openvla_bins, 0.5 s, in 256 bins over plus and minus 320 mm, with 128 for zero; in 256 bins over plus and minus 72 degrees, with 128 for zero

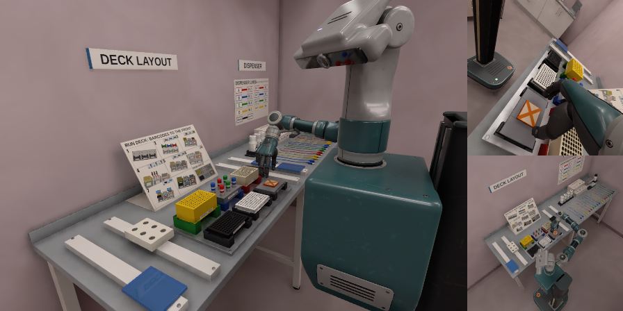R 152 66 1029, 4 95 30, -53 28 -80, 70, tips 15 4 124, 23 90 126, 6 89 125, -10 40 66, -22 39 59. Base. Camera 489, -4 -95 -30

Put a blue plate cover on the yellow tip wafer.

116 134 112 128 128 128 198 128 128 128 128 129 128 128 129 128 128 128 128 128 128 128 128 128 128
